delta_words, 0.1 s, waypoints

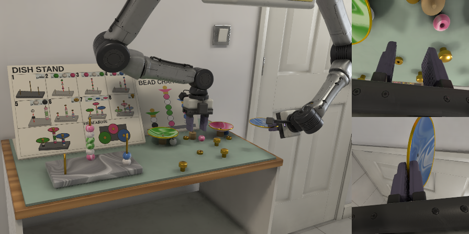R 398 423 1323, -42 44 79, -21 -90 39, 4. L 95 407 1230, -1 100 -9, 94 4 35, 41. Base. Camera 1304, 2 29 96, 100 -5 0

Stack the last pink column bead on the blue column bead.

R up 1 tipaway 0 close 4 L right 31 down 11 away 36 tipaway 5 ccw 7 B500500500
